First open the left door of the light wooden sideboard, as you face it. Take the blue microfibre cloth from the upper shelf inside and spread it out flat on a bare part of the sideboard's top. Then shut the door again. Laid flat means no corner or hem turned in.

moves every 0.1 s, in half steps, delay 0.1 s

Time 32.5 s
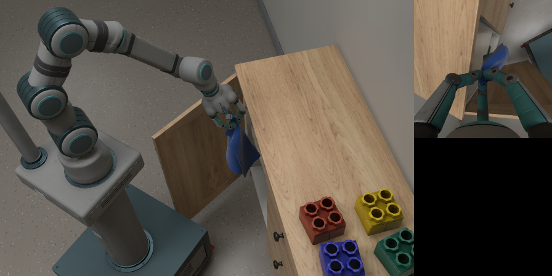C552 R486820516535594504407534514005t500487680i511504679m489505679e387683481

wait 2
R508500500499496498500
R518500503497492497500
R529502506497486497500
R543504508495480495500
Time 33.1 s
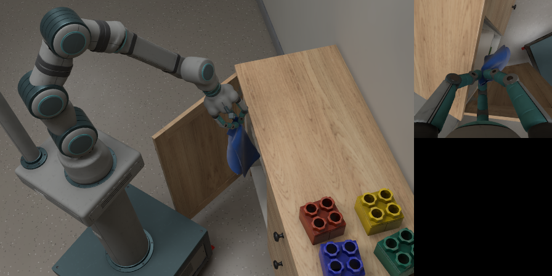C552 R490821517536593504407536508005t500487680i511505679m489505679e390683482

R559506511496476493500
R572506516496476493500
R581506517498480493500
R586504518502486494500
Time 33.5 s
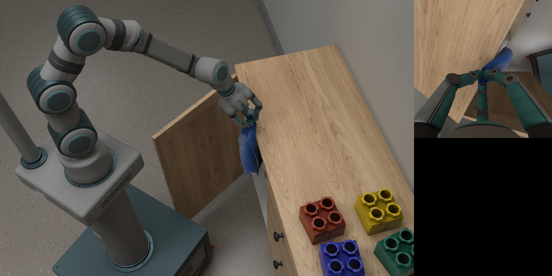C552 R505822520539592508409540490005t500487680i510505679m489505679e400687487

R591504517505494495500
R592504520507500496500
R590504519507504496500
R590504519509504496500
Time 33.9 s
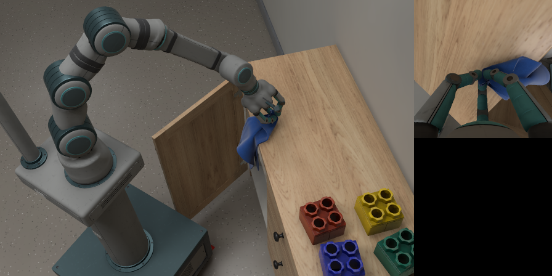C552 R528824525541590513410543492005t500487680i510505679m489505679e414694492

R591506517509504496500
R592504520509504496500
R589504523509504496500
R583504523511504497500
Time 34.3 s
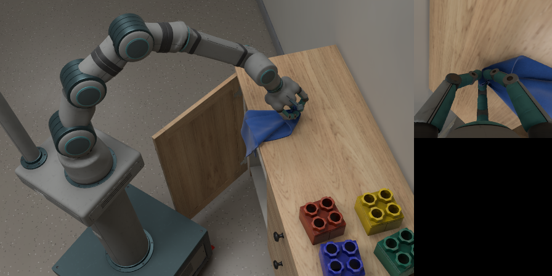C552 R546825529543589518410544497005t500487680i510505679m489505679e427704495

R570504532513506499500
R556502545514506502500
R537502558517506505500
R522500571519508507500
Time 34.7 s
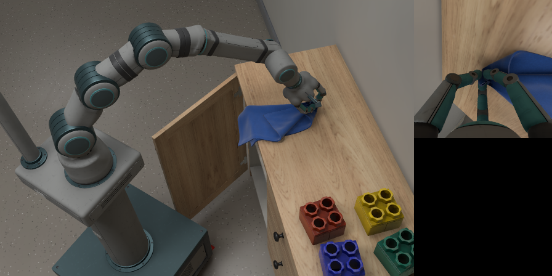C552 R559825541541587526409541507005t500487680i511504679m489505679e436715498

R508498581520508510500
R498500589524508511500
R493500590523510513500
R491500591523510513500
